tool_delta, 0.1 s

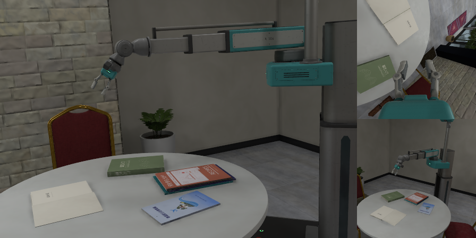R -335 165 1481, -58 80 -17, -81 -58 4, 35. Camera 573, -1 20 98, 100 6 0

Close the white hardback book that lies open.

R560505506494507480500
